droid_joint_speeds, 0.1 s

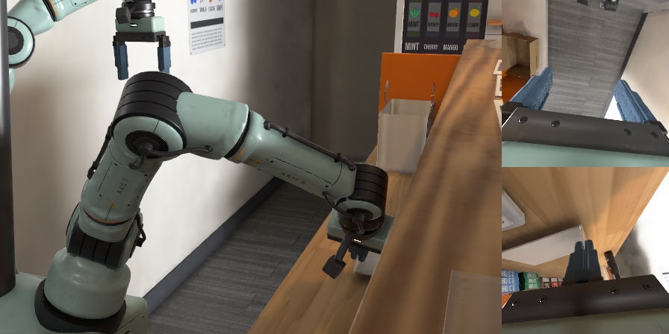R joints -22 -36 -83 104 10 52 -80, 106 -568 49, 67 12 -73, 0 99 16, 2. L joints -61 29 -17 49 -13 111 40, 293 -47 298, 0 0 -100, 0 100 0, 94. Torso joints 280. Camera -799 -733 492, 88 35 -31, 37 -93 -1

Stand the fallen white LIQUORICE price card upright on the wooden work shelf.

[-0.04, -0.05, -0.06, 0.01, -0.04, -0.02, -0.03, 1.00, 0.00, 0.00, 0.00, 0.01, 0.00, 0.00, 0.00, 0.00, 0.000]
